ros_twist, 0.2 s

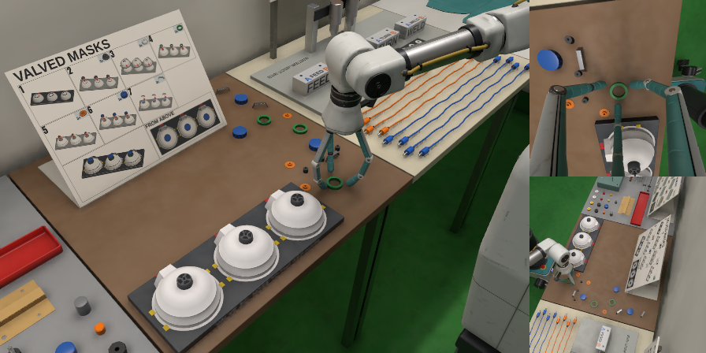R 451 -264 18, 0 0 -100, -81 58 0, 52, tips 0 -32 199, 28 16 200, -28 16 200. Base. Camera 11 396 719, 53 -53 -67, -71 -71 0

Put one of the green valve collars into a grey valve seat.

twist: {linear: {x: -0.002, y: 0.003, z: -0.015}, angular: {x: 0.00, y: 0.00, z: 0.00}}
gripper: {position: 0.052}
thumb: {thumb_x: 0.000, thumb_y: 0.000, thumb_z: 0.000}
index: {index_x: 0.000, index_y: 0.000, index_z: 0.000}
middle: {middle_x: 0.000, middle_y: 0.000, middle_z: 0.000}
cmd_vel: {linear: {x: 0.000, y: 0.000}, angular: {z: 0.00}}
